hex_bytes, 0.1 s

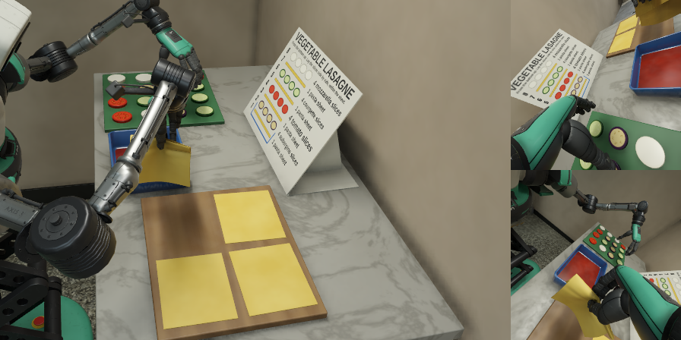R -164 596 940, -1 100 0, -28 0 96, 0, tips 16 37 123, 21 52 124, 5 47 125, -12 47 121, -28 89 109. L -183 645 1346, 0 100 0, -86 0 51, 96, tips 15 12 123, 21 -106 124, 4 -106 125, -13 -107 122, -28 -104 102. Base. Camera 771, 4 57 82, 100 -6 0

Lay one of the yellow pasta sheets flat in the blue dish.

800800800800800800FFF800800800800800800800800800800800800800800800800800800800800800000800800800800800800800800800800800800800800800800800800
